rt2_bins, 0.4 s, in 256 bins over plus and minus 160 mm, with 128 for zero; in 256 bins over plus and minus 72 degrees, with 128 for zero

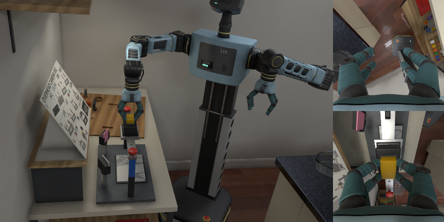R 608 -195 305, 3 1 -100, -59 81 -1, 26, tips 18 -21 130, 19 21 130, -19 21 130, -19 -21 130. L 361 301 400, 0 0 -100, 0 -100 0, 60, tips 19 38 131, 19 -38 131, -19 -37 131, -19 38 131. Base. Camera 1647 449 978, -81 -37 -46, -45 89 9

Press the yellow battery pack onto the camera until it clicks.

0 128 128 128 128 128 128 172 128 105 136 128 162 144 128 160 142 128 96 143 128 128 128 128 128 128 117 128 128 128 128 128 128 128 128 128 128 128 128 128 128 128
